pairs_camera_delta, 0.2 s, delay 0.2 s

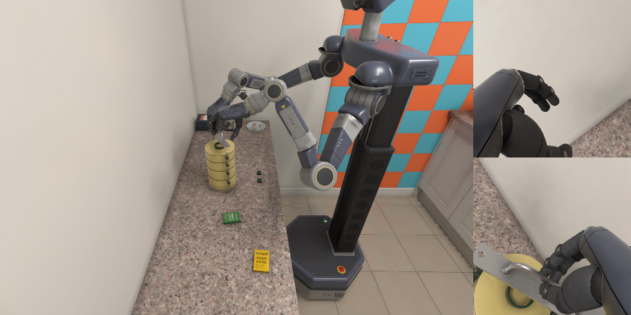R -83 -128 1125, 3 81 59, -90 28 -34, 2, tips 15 38 124, 24 55 125, 7 55 125, -10 43 56, -22 42 51. L -46 -84 883, -29 80 53, 95 31 5, 51, tips 15 -14 124, 24 -79 125, 7 -80 125, -10 -40 66, -21 -39 60. Base. Camera 872, -3 -81 -58

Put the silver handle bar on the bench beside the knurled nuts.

R: position x=+0 y=+0 z=+0 grip=-2 thumb thumb_x=+2 thumb_y=+19 thumb_z=-7 index index_x=-2 index_y=-9 index_z=-4 middle middle_x=-1 middle_y=-10 middle_z=-5 ring ring_x=+0 ring_y=+0 ring_z=+0 little little_x=+0 little_y=+0 little_z=+0 | L: position x=+28 y=+60 z=+18 rotation rx=+1.5 ry=+3.7 rz=-10.1 grip=+1 thumb thumb_x=+0 thumb_y=-1 thumb_z=+0 index index_x=+0 index_y=+0 index_z=+0 middle middle_x=+0 middle_y=+0 middle_z=+0 ring ring_x=+0 ring_y=+0 ring_z=-1 little little_x=+0 little_y=+0 little_z=+0 | base forward=+0 left=+0 turn_left=+0.0
